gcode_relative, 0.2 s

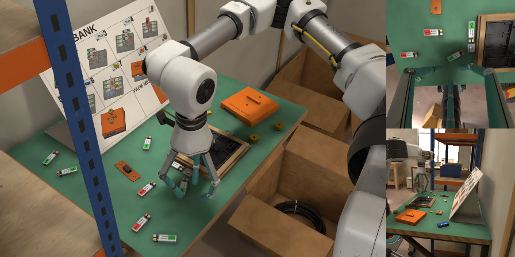R 405 -55 888, -1 0 -100, -62 -79 0, 42, tips 0 -27 200, 23 14 199, -24 13 199. Camera 94 429 1582, 40 -63 -66, -85 -53 -1

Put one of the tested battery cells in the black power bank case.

G91 G1 X4.3 Y-0.5 Z-0.9 A0.3 B-0.3 C8.0 S41.7
